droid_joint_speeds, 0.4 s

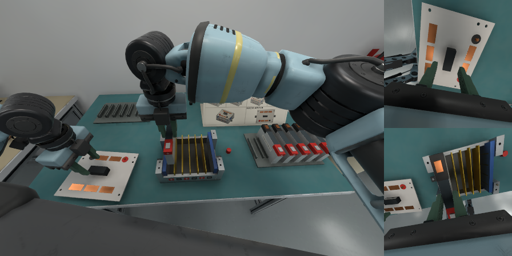R joints 125 -7 -86 81 -80 95 -104, 418 119 184, -1 -1 -100, 20 -98 1, 22. L joints 135 88 -111 137 91 -89 144, 323 369 95, -1 -1 -100, 100 8 -1, 46. Torso joints 421. Base. Head 9 48. Camera 184 13 478, 66 11 -74, 16 -99 0

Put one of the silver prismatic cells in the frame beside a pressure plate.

[-0.06, -0.05, -0.05, -0.01, -0.05, -0.06, 0.02, 1.00, 0.00, 0.01, 0.00, 0.00, 0.00, 0.00, -0.01, 0.58, 0.000, 0.000, 0.000, 0.000, 0.00, 0.00]
